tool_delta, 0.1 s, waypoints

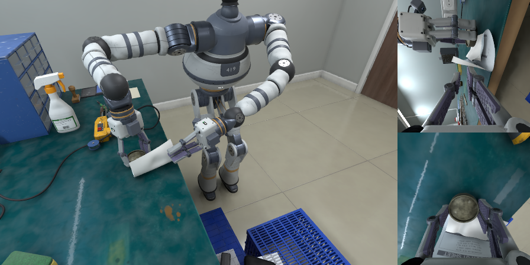R -216 456 511, 4 100 -4, 66 0 75, 60. L -89 430 488, -83 19 -52, 16 98 9, 14. Camera 480, -2 59 81, 100 4 0

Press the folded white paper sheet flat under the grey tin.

R500500503500500500490 L519507503489500499499
